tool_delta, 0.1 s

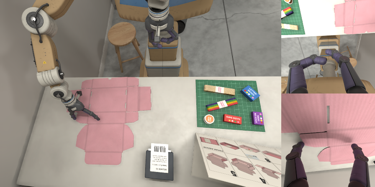R -418 751 144, 8 92 -38, 99 -12 -7, 126, tips 0 -75 145, 0 74 146. L 6 484 376, 0 100 0, -100 0 8, 0, tips 0 0 146, 0 -11 108. Base. Camera 1573, -14 93 34, 99 15 0

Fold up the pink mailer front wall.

R506512499500500500500t500502501i500499500 L500500500500500500500t500500500i500500501 B500500500
